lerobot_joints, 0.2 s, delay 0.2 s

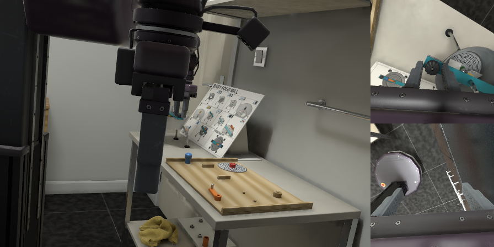R joints 30 129 -57 144 -52 5 117, 212 -402 250, 0 0 -100, 0 -100 0, 110. L joints 28 103 -66 94 -53 9 128, 275 596 146, -1 0 -100, -67 74 0, 34. Torso joints 829. Base. Camera 222 -759 360, 6 98 -18, 99 -3 13
{"right_j1.pos": 29.8, "right_j2.pos": 128.9, "right_j3.pos": -57.1, "right_j4.pos": 143.6, "right_j5.pos": -51.8, "right_j6.pos": 4.9, "right_j7.pos": 117.2, "right_grip.pos": 100, "left_j1.pos": 28.5, "left_j2.pos": 103.1, "left_j3.pos": -66.1, "left_j4.pos": 93.5, "left_j5.pos": -52.7, "left_j6.pos": 9.4, "left_j7.pos": 128.4, "left_grip.pos": 31, "t1.pos": 829.3, "forward.pos": 0.0, "left.pos": 0.0, "turn_left.pos": 0.0}

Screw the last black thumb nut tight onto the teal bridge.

{"right_j1.pos": 29.8, "right_j2.pos": 128.9, "right_j3.pos": -57.1, "right_j4.pos": 143.6, "right_j5.pos": -51.8, "right_j6.pos": 4.9, "right_j7.pos": 117.2, "right_grip.pos": 100, "left_j1.pos": 28.6, "left_j2.pos": 103.2, "left_j3.pos": -66.3, "left_j4.pos": 93.6, "left_j5.pos": -52.8, "left_j6.pos": 9.5, "left_j7.pos": 130.7, "left_grip.pos": 0, "t1.pos": 829.3, "forward.pos": -0.1, "left.pos": 0.1, "turn_left.pos": 0.0}
